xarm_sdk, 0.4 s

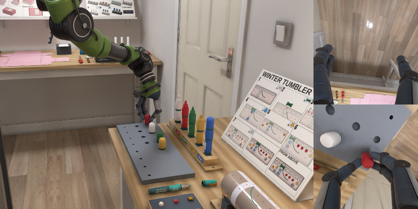R 488 -29 37, -3 5 -100, -53 85 6, 14, tips 0 -15 144, 12 17 146, -12 16 146. L 253 741 238, 0 0 -100, -100 0 0, 126, tips 0 75 145, 12 -74 147, -12 -74 147. Base. Camera 72 -1178 519, 34 88 -33, 93 -36 2
right.set_servo_cartesian([488.0, -28.5, 37.3, 176.6, 0.0, -148.1])
right.set_gripper_position(95)
right.move_thumb(0.0, -14.9, 144.1)
right.move_index(11.5, 16.9, 146.1)
right.move_middle(-11.5, 15.8, 145.7)
left.set_servo_cartesian([253.4, 741.1, 238.0, 179.9, -0.1, -90.0])
left.set_gripper_position(850)
left.move_thumb(0.0, 75.2, 145.4)
left.move_index(11.5, -74.1, 146.5)
left.move_middle(-11.5, -74.1, 146.5)
base.move(0.0, 0.0, 0.0)

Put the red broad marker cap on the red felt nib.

right.set_servo_cartesian([488.1, -28.7, 52.3, 176.5, 0.1, -148.1])
right.set_gripper_position(0)
right.move_thumb(0.0, -5.3, 140.4)
right.move_index(11.5, 7.3, 143.1)
right.move_middle(-11.5, 7.5, 142.9)
left.set_servo_cartesian([253.3, 741.1, 238.1, 179.9, -0.1, -90.0])
base.move(0.2, 0.1, 0.0)
